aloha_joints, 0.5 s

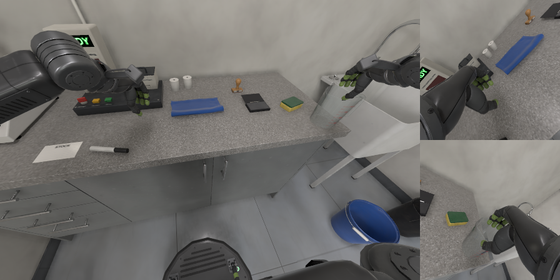R joints 53 98 -31 107 61 -60 45, 468 -567 182, 34 -17 -93, 83 -41 38, 44, tips 15 17 124, 21 76 125, 4 76 125, -12 76 121, -27 78 109. L joints 104 43 -80 106 67 -73 50, 550 120 139, 13 -4 -99, -95 28 -14, 37, tips 15 -20 124, 21 -73 125, 4 -73 125, -12 -74 122, -28 -75 109. Torso joints 237. Camera 118 -18 414, 66 -15 -74, -20 -98 2
[1.819, 0.746, -1.404, 1.850, 1.171, -1.270, 0.873, 0.39, 0.015, -0.020, 0.124, 0.021, -0.073, 0.125, 0.004, -0.073, 0.125, -0.012, -0.074, 0.122, -0.028, -0.075, 0.109, 0.929, 1.717, -0.533, 1.866, 1.070, -1.040, 0.793, 0.45, 0.015, 0.017, 0.124, 0.021, 0.076, 0.125, 0.004, 0.076, 0.125, -0.012, 0.076, 0.121, -0.027, 0.078, 0.109, 0.237]

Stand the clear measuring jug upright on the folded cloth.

[1.819, 0.746, -1.404, 1.850, 1.170, -1.270, 0.874, 0.39, 0.015, -0.020, 0.124, 0.021, -0.072, 0.125, 0.004, -0.072, 0.125, -0.012, -0.073, 0.122, -0.028, -0.075, 0.109, 0.929, 1.756, -0.555, 1.858, 1.091, -1.023, 0.799, 0.46, 0.015, 0.017, 0.124, 0.021, 0.076, 0.125, 0.004, 0.077, 0.125, -0.012, 0.077, 0.121, -0.027, 0.078, 0.109, 0.237]
